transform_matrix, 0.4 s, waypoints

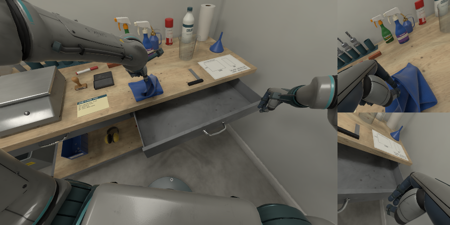R 458 -357 230, 0 -1 -100, 98 -18 0, 5, tips 15 38 122, 21 58 122, 4 58 123, -12 58 120, -27 60 108. L 560 165 260, 13 -16 -98, -81 -59 -1, 0, tips 17 -46 122, 16 -61 122, 6 -34 72, -8 -28 64, -17 -31 56. Camera 123 8 609, 58 6 -81, 10 -100 0
right matrix: 0.181 0.984 -0.002 0.458 0.983 -0.181 -0.014 -0.357 -0.014 0.001 -1.000 0.230; gripper: 0.005; thumb: 0.015 0.038 0.122; index: 0.021 0.058 0.122; middle: 0.004 0.058 0.123; ring: -0.012 0.058 0.120; little: -0.027 0.060 0.108
left matrix: 0.576 -0.807 0.131 0.560 -0.790 -0.590 -0.164 0.165 0.209 -0.010 -0.978 0.260; gripper: 0.000; thumb: 0.017 -0.046 0.122; index: 0.016 -0.061 0.122; middle: 0.006 -0.034 0.072; ring: -0.008 -0.028 0.064; little: -0.017 -0.031 0.056

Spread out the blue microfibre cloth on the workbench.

right matrix: 0.181 0.983 -0.002 0.458 0.983 -0.181 -0.014 -0.357 -0.014 0.000 -1.000 0.230; index: 0.021 0.057 0.122; ring: -0.013 0.058 0.120
left matrix: 0.576 -0.807 0.131 0.555 -0.790 -0.591 -0.162 0.180 0.208 -0.010 -0.978 0.254; thumb: 0.020 -0.074 0.105; index: 0.021 -0.034 0.111; middle: 0.007 -0.033 0.070; ring: -0.008 -0.029 0.063; little: -0.016 -0.031 0.057
